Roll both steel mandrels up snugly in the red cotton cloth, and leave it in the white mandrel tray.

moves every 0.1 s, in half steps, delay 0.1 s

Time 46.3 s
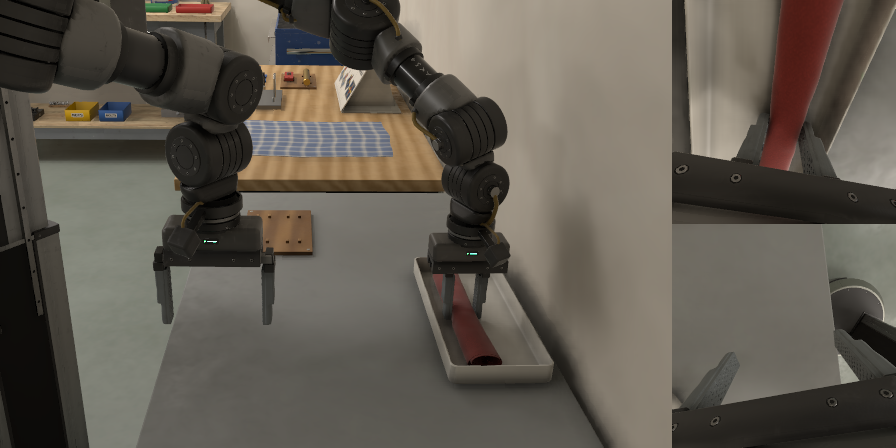C522 R465613439500600500400500498110e432518395 L550638486500600500400500495035e510535521

hold
hold
L500496500 B500500500
hold
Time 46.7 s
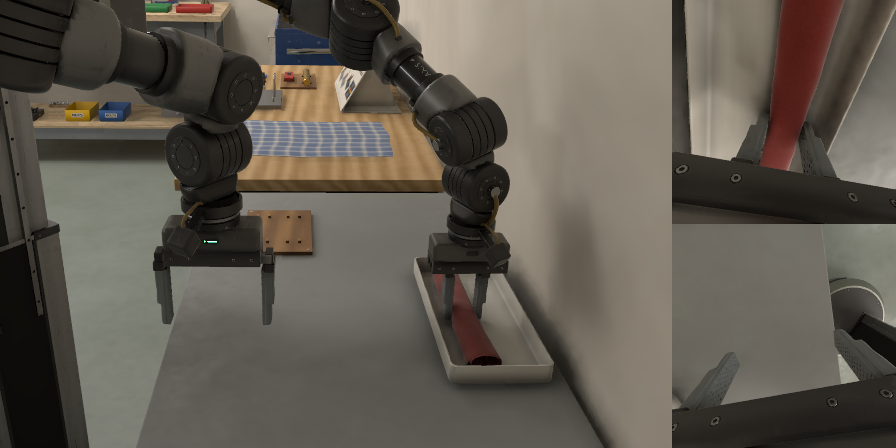C522 R465613439500600500400500498110e432518395 L550638486500600500400500495035e510535521

hold
hold
L498496500
hold
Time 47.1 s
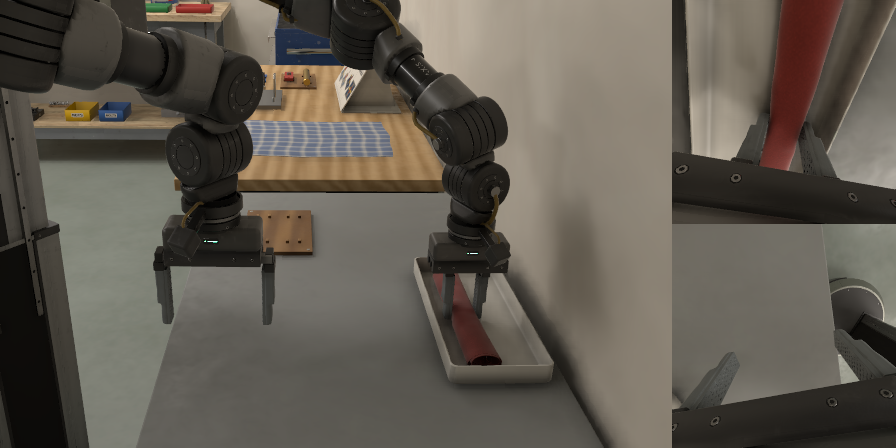C522 R465613439500600500400500498110e432518395 L550638486500600500400500495035e510535521

hold
hold
hold
L500500500500500500517
hold
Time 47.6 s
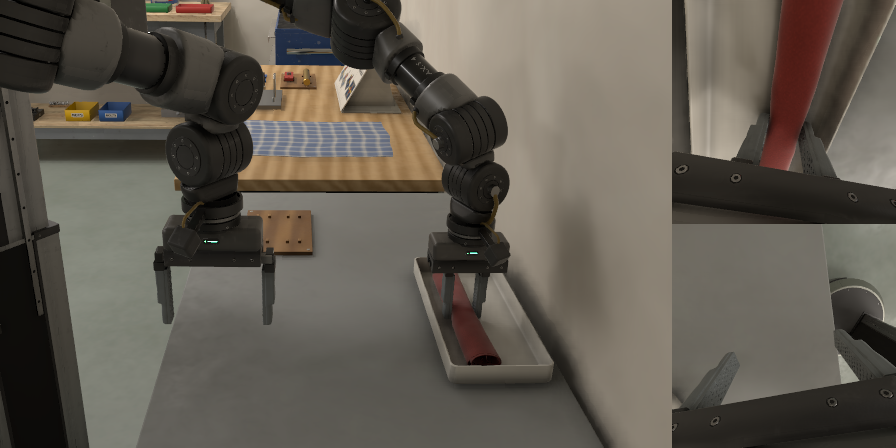C522 R465613439500600500400500498110e432518395 L550638486500600500400500495035e511535521

hold
hold
hold
hold
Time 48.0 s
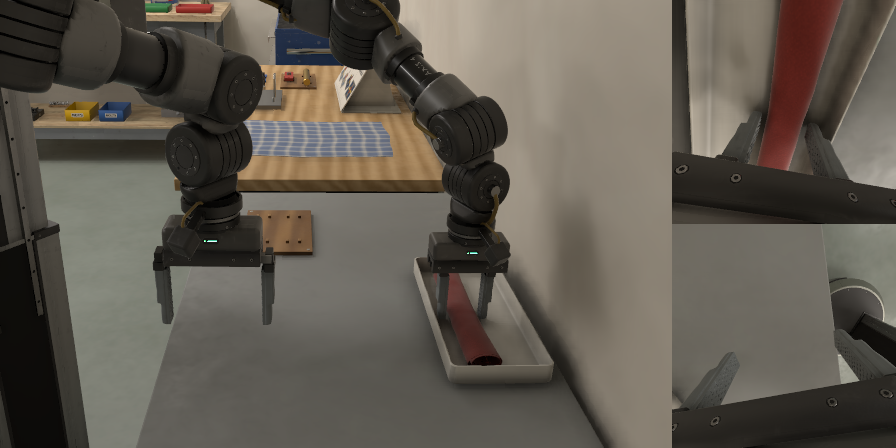C522 R465613439500600500400500498110e432518395 L550638486500600500400500495052e510535521

L500494500
L500484498
L500466498500500500516
L496444499
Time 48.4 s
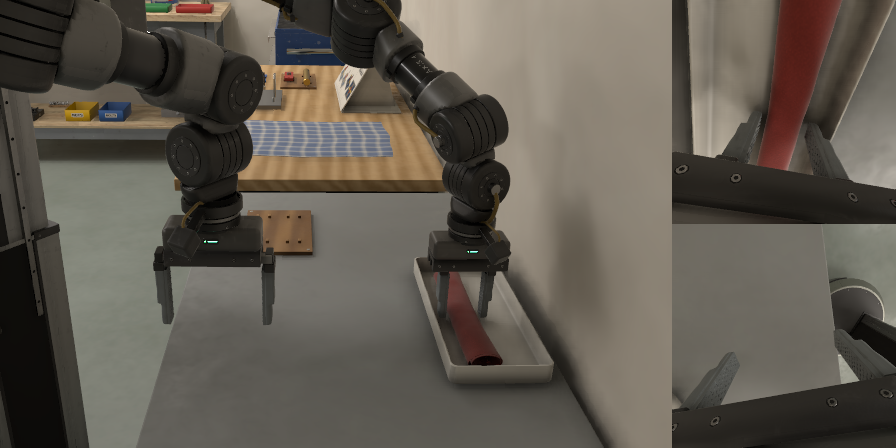C522 R465613439500600500400500498110e432518395 L550636486500600500400500495052e511534521

L484424499500500500540
L470412499
L458408499500500500531
L451408500e523434545
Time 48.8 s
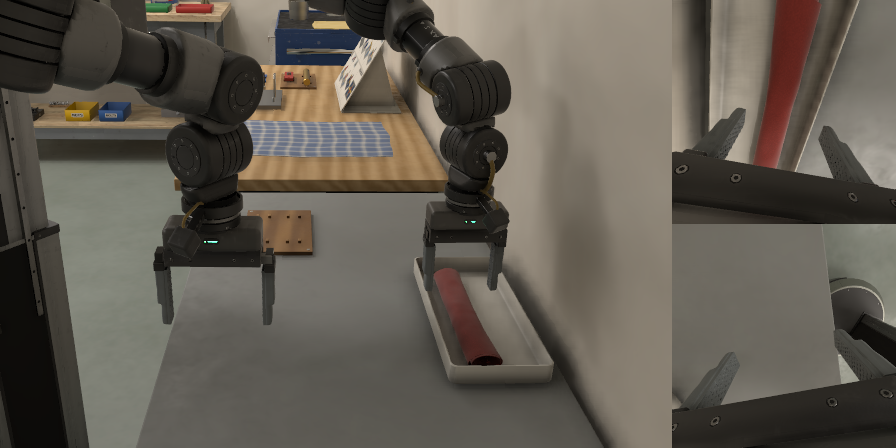C522 R465613439500600500400500498110e432518395 L547623485501600500400501495092e517523530

L454420498
L464440498
L478466498
L490484498
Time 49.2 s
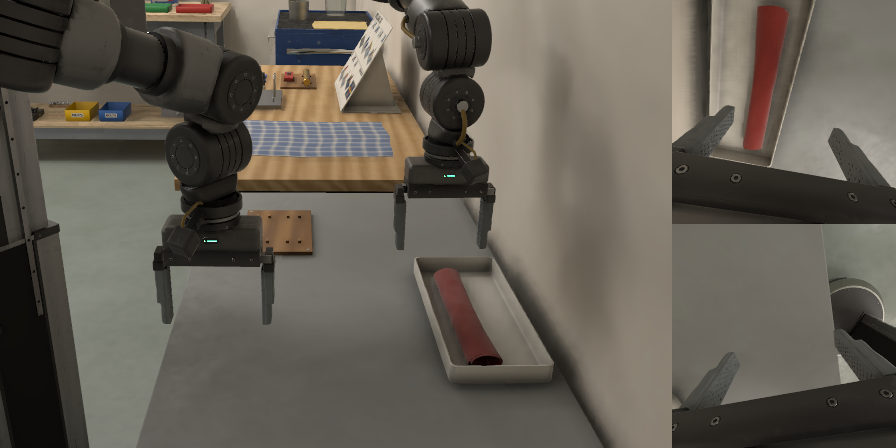C522 R465613439500600500400500498110e432518395 L539607485501600500400501495110e520512537

hold
hold
hold
hold
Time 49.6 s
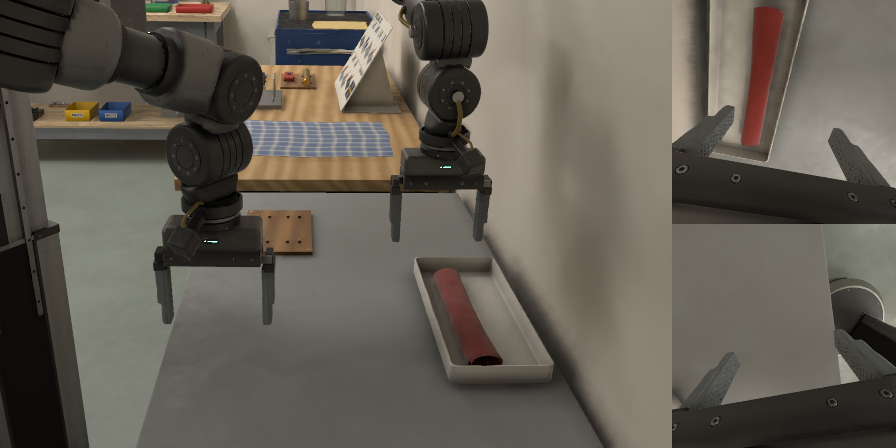C522 R465613439500600500400500498110e432518395 L538605485500600500400500495110e520511538

hold
hold
hold
hold
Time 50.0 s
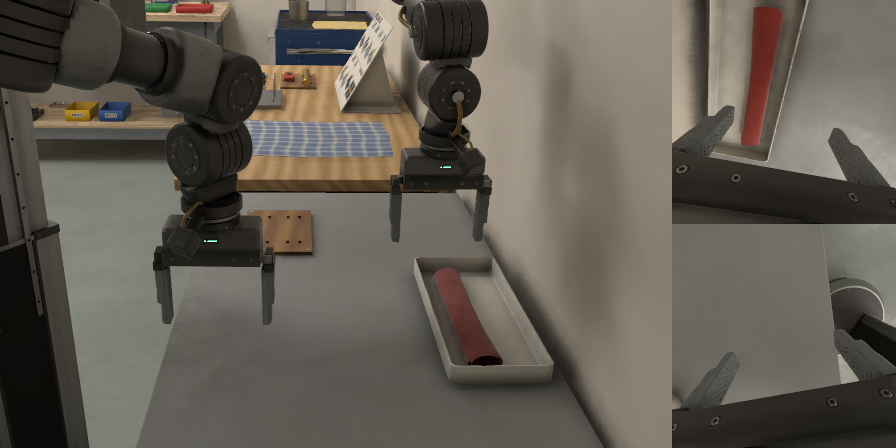C522 R465613439500600500400500498110e432518395 L538605485500600500400500495110e520511538

hold
hold
hold
hold
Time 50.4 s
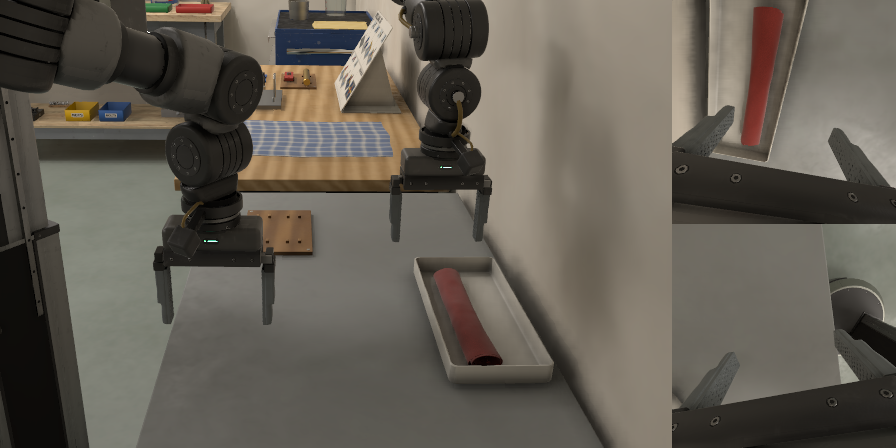C522 R465613439500600500400500498110e432518395 L538605485500600500400500495110e520511538

done
